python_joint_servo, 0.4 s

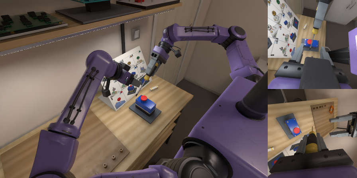R joints 123 47 77 110 -24 -69 74, 440 -22 1155, -1 65 -76, 0 76 65, 30. L joints 109 60 92 112 -25 -80 -12, 441 93 1161, 0 -70 -71, -100 -4 4, 58. Torso joints 751. Base. Camera 108 388 1523, 54 -49 -68, -67 -75 1
right.servo_j([2.152, 0.818, 1.341, 1.918, -0.420, -1.202, 1.300])
right.gripper.move(0.030)
left.servo_j([1.909, 1.050, 1.608, 1.961, -0.430, -1.390, -0.211])
left.gripper.move(0.058)
torso.move(0.751)
base.move(0.000, 0.000, 0.000)

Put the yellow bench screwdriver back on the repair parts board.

right.servo_j([2.114, 0.753, 1.312, 1.937, -0.510, -1.073, 1.291])
right.gripper.move(0.020)
left.servo_j([1.867, 1.031, 1.604, 1.989, -0.488, -1.299, -0.292])
base.move(0.000, 0.000, -0.001)
